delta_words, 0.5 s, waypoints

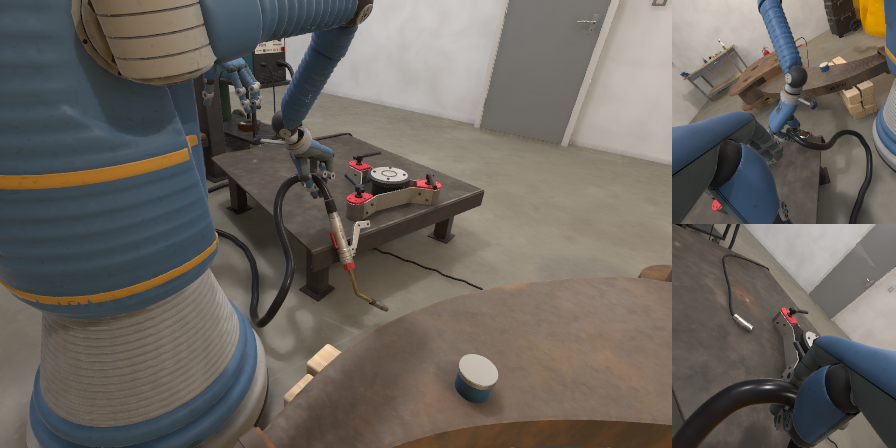R -48 577 1233, 16 99 -6, 47 -3 88, 0, tips 26 64 196, 41 77 198, 9 76 198, -19 69 90. L -378 318 1391, 0 100 -1, -92 0 38, 154, tips 26 17 196, 37 -167 198, 7 -168 200, -22 -169 194. Camera 744, 2 50 87, 100 -4 0

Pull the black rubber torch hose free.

R right 16 up 39 near 17 tipnear 1t504526489i496486494m500488493r500500501 L right 0 tipaway 0t500500500i500500500m500500500r500500500
